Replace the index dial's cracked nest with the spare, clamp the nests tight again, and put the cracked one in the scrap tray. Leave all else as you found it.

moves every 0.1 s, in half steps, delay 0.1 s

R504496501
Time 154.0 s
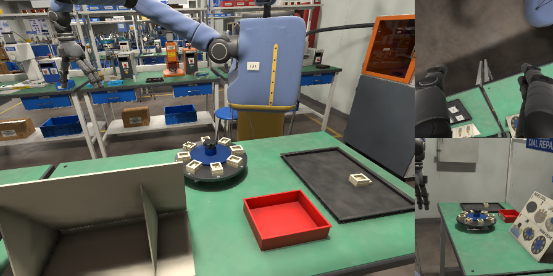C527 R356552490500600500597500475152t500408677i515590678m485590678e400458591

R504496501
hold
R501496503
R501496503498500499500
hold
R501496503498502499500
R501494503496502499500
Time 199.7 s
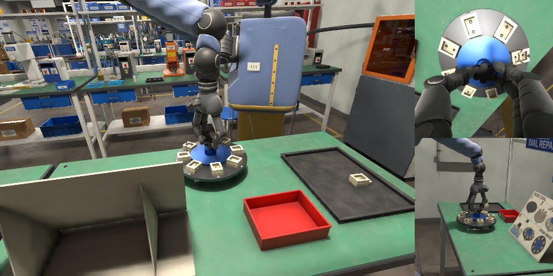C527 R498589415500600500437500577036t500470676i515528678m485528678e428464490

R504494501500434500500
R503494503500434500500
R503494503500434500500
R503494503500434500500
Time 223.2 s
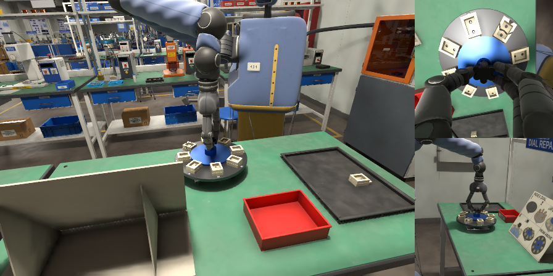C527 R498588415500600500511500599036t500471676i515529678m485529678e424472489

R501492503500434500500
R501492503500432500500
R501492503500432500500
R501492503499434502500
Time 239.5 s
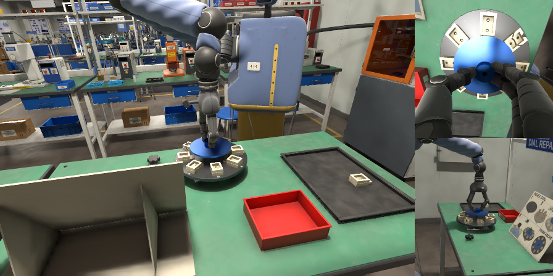C527 R498588414500600500482500598028t500475676i515525678m485525678e425471489

R504484501
R502484501
R502484501
R501484503e503492505
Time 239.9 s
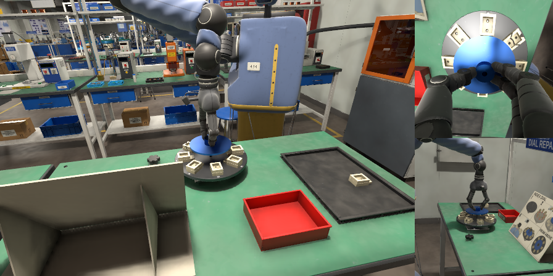C527 R498586415500600500482500598027t500475675i515525678m485525678e425470490

R502484501
R502482501
R502482501
R502484501
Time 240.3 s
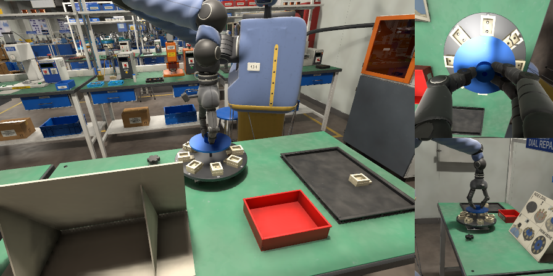C527 R498583414500600500482500598027t500475675i515525678m485525678e425468491

hold
hold
hold
R488494498500502500500
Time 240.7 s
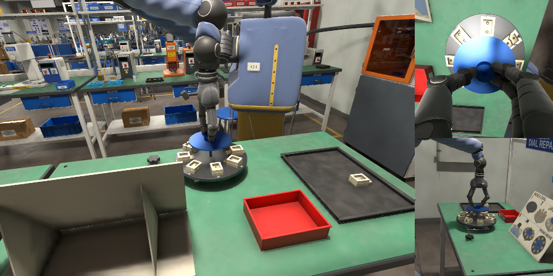C527 R498582414500600500482500598027t500475675i515525678m485525678e426467491

R473492494500506500500
R454490488500508500500
R444488485500510500500
R438492483500512500500e480506517
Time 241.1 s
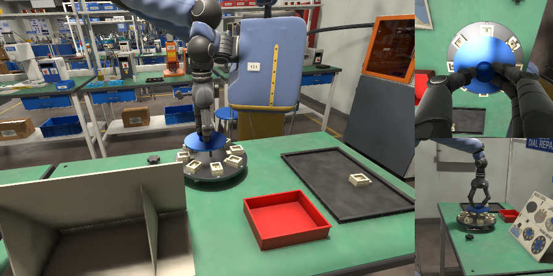C527 R492581413500600500486500599027t500475675i515525678m485525678e423468493

R437498481499512502500
R437500481499510502500
R437502481499510502500
R436500478499510502500
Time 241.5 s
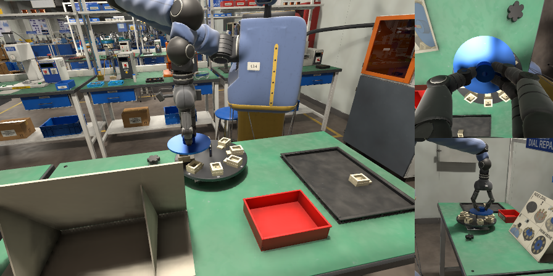C527 R479581409500600500494500600027t500475675i515525678m485525678e419469497

R436498478499510502500
R438500479500510500500e489510507
R437502481500510500500
R436502482499510502500
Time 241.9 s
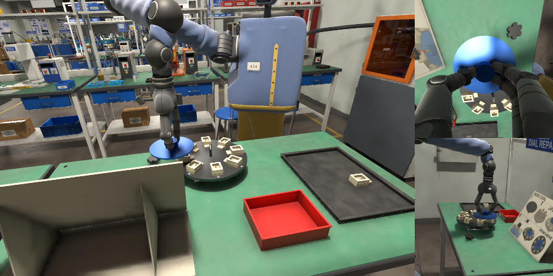C527 R464582404501600501501499600027t500475675i515525678m485525678e416472499

R438504483499510502500
R441506482497510501500
R443510480497510501500
R451524483499508502500e496520492
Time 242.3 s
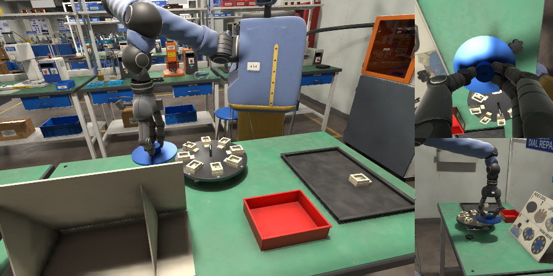C527 R451585400501600501508499600027t500475675i515525678m485525678e414475500

R460542486499508502500
R470554489499508502500
R478556491
R487558494497504501500
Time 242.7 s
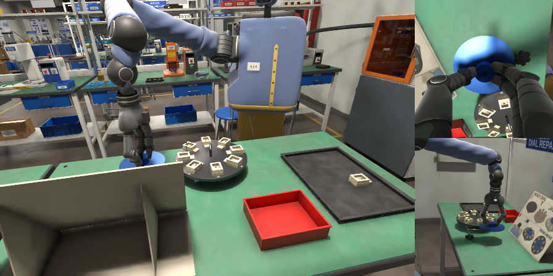C527 R441593396500600501514499599027t500475675i515525678m485525678e413480498

R494558500e495536488
R499548504500502500500
R501532503500502500500
R502512501
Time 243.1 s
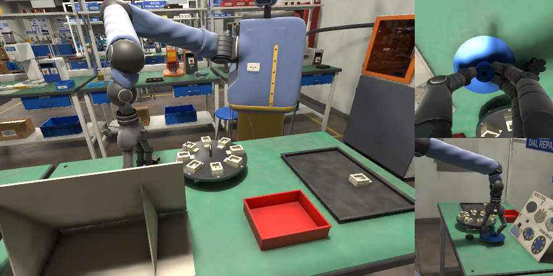C527 R439606396500600501516499599027t500475675i515525678m485525678e412486496

hold
hold
hold
hold
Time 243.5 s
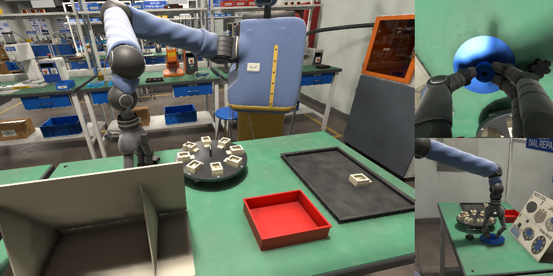C527 R439609395500600500517500599027t500475675i515525678m485525678e411488496

R504496501
R504498501
R504500501
R502500501
R504500501
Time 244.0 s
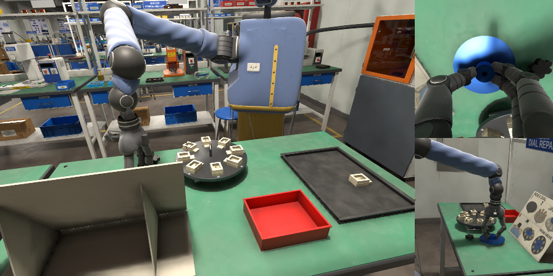C527 R439609395500600500517500599027t500475675i515525678m485525678e411488496

R504500501
R504500501
R501500503
R501500503
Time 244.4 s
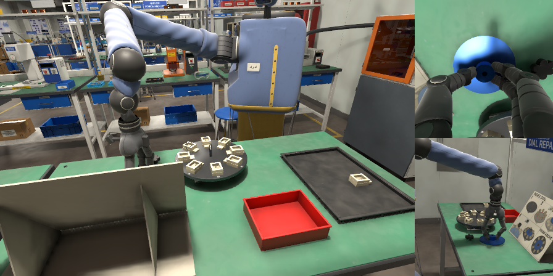C527 R439611395500600500517500599027t500475675i515525678m485525678e411489495

R501500503
R504500501
R504500501
R504500501
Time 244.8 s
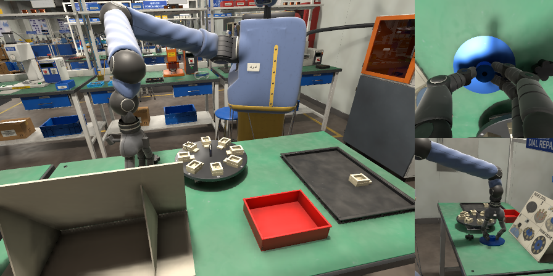C527 R439612395500600500517500599027t500475675i515525678m485525678e411489495

R501500503
R501502503
R502494501
hold
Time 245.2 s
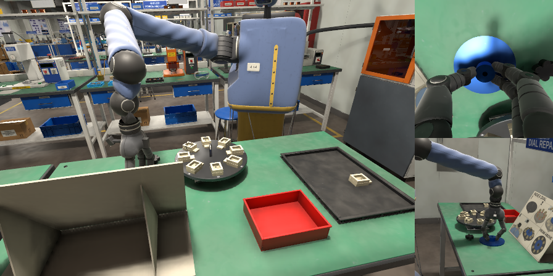C527 R439612395500600500517500599027t500475675i515525678m485525678e411490495

Rt500525490i500479493m500479493
R503496503
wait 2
Rt500524490i500480493m500480493
R501498503t500512496i500490497m500490497
Rt500499500i500500501m500500501
Rt500498500i500502500m500502500
Rt500498500i500503500m500503500
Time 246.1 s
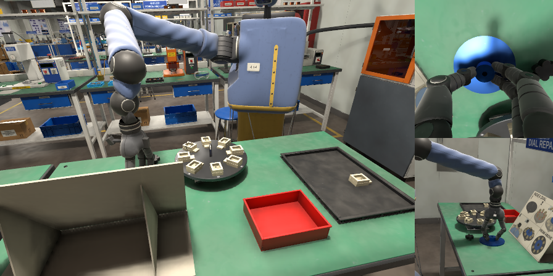C527 R439612395500600500517500599030t500473676i515526679m485526678e411490495

Rt500497499i500504499m500504499
Rt500492500i500509500m500509500
Rt500487500i500511500m500510500
Rt500491501m500508500
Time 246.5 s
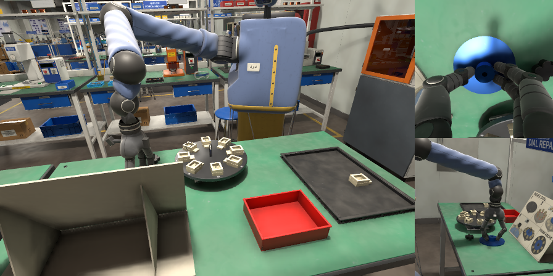C527 R439612395500600500517500599043t500467676i515532678m485532678e411490495

hold
hold
hold
R502482501
R502466501
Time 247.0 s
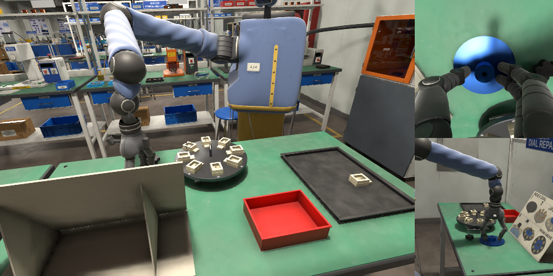C527 R439612395500600500517500599056t500460677i515539678m485538678e411490495

R503446503
R508436509500502500500
R521436521500506500500
R535446530500512500500
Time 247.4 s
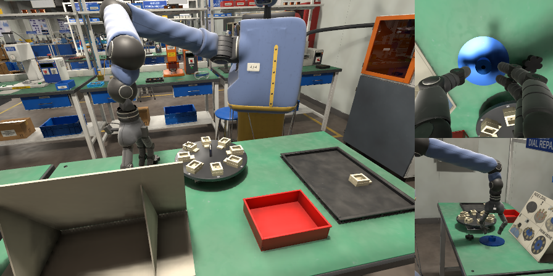C527 R440601397500600500518500598056t500460677i515539678m485538678e411486497

R539450535500514500500e497478518
R539452535502514501500
R543460538502514501500
R550476543502516501500
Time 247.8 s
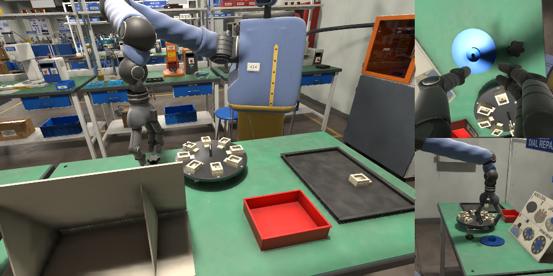C527 R448591404500600500528500596056t500460677i515539678m485538678e410480503

R555486544501516498500e498490512
R557492545501516498500e507472513
R557492547501516498500
R556492549502516501500e499488510
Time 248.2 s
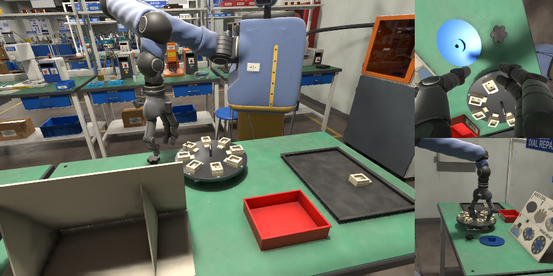C527 R459589413500600500539501592056t500460677i515539678m485538678e410476506

R556494549503516499500
R557496545501516498500
R555502546501516498500
R551506545500516500500e498504499
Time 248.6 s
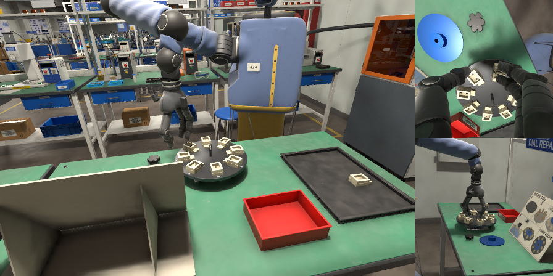C527 R470589422500600500550500587056t500460677i515539678m485538678e409474508

R541510538502512501500
R529512528503508499500
R516510515
R505502506501502498500
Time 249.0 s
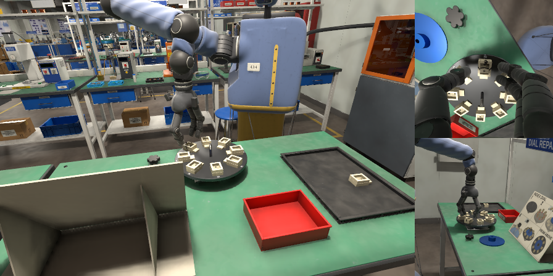C527 R478591429500600500557500582056t500460677i515539678m485538678e409475508

hold
hold
Rt500504500i500495500m500496500
R504500501t500505500m500495500
R504504501t500505500i500495500
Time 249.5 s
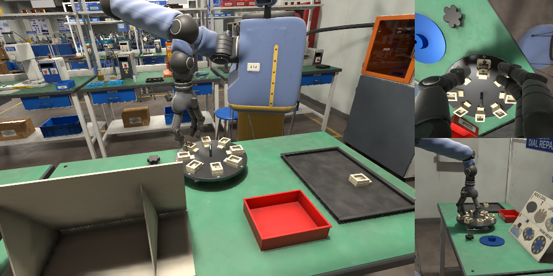C527 R478592429500600500557499582055t500461677i515538678m485538678e409475508

R502508501
R501510503t500509498i500493499m500493499
R501510503t500502500i500498500m500498500
R502508501t500499500i500501500m500500501
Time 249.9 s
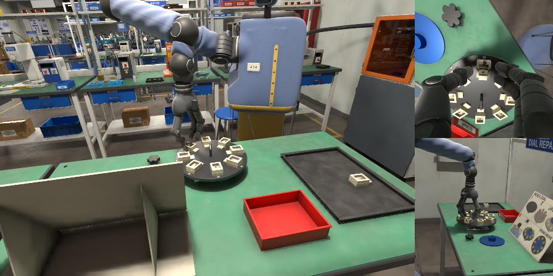C527 R478594429500600501557499582043t500467676i515532678m485533678e409476507

R502508501t500496501i500502500
R504510501m500501500
R504510501
R502508501
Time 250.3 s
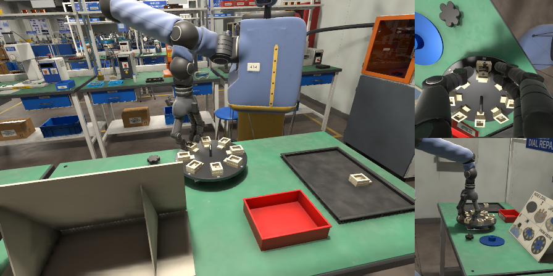C527 R478596429500600500557499582043t500466676i515532678m485532679e408478506

R502508501
R502508501
R502508501
R502506501
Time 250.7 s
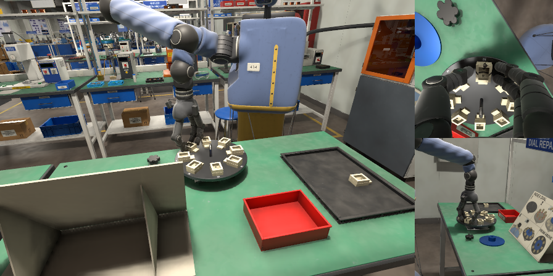C527 R478599429500600501557499582043t500466677i515532678m485532678e408479506

hold
R504498501
hold
hold
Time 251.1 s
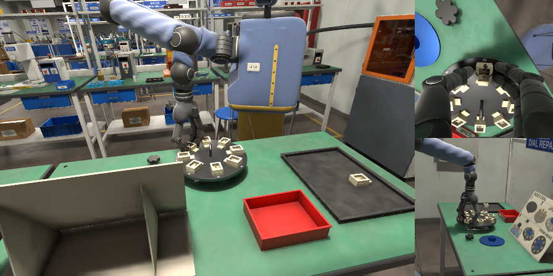C527 R478600429500600500557499582043t500466677i515532678m485532678e408480505

Rt500505500i500495500m500495500
hold
Rt500505500m500495500
Rt500505500i500495500m500495500
Rt500505500m500495500
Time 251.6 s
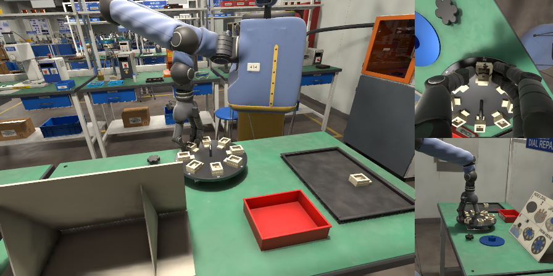C527 R478600429500600500557499582034t500471677i515528678m485527678e408480505

Rt500499500i500495500m500499500
Rt500508497i500494498m500494498
Rt500519493i500487495m500486495
Rt500528488i500481492m500479492
Ri500481493m500480493
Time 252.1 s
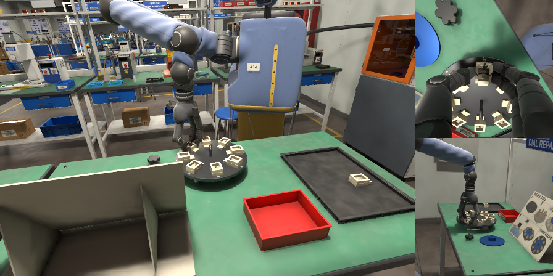C527 R478600429500600500557499582029t500474676i515525678m485525678e408480505

Rt500526489i500480493m500479493
R502494501
R502490501e501494503
R502488501
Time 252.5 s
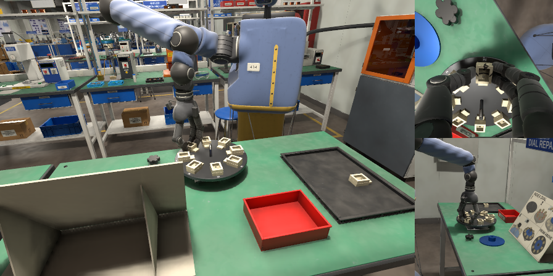C527 R478599429500600500557499582028t500475676i515525677m485525678e408480505

R502488501
R501488503
R501488503
R504486501
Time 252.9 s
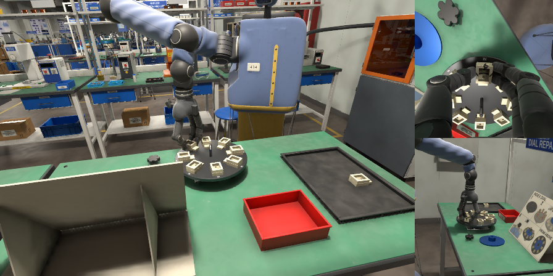C527 R478598429500600500557499582028t500475676i515525677m485525678e409478506

R504486501
R504486501
R502488501
R502488501
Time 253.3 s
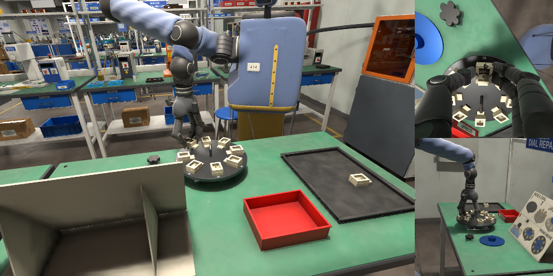C527 R478595429500600500557499582028t500475676i515525677m485525678e409477507

R502488501
R502490501
hold
hold
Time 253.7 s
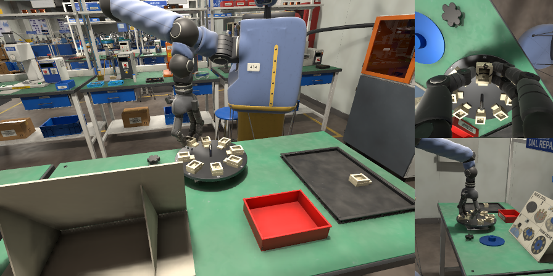C527 R478594429500600500557499582028t500475676i515525677m485525678e409476507

R503496503
hold
R504488499
R506474495
R512458489499498502500
R523446480499494502500e523470488
